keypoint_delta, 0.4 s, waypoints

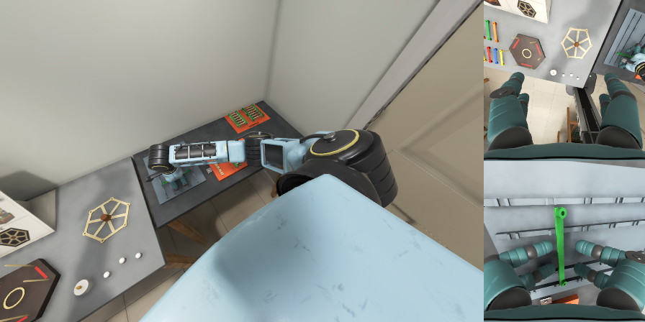R -277 619 327, -14 97 22, -52 -26 82, 26, tips 19 -21 109, 19 21 109, -19 21 109, -19 -21 109. L -519 252 77, 0 100 0, 69 0 73, 112, tips 19 66 131, 19 -66 131, -19 -66 131, -19 66 131. Base. Head -47 57. Camera 1431, 0 84 55, 100 0 0

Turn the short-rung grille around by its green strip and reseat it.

R496501506505501495500500503t500499500i500500500m500500500r500500500 L500500500499500500500500500 B500500500 E500500
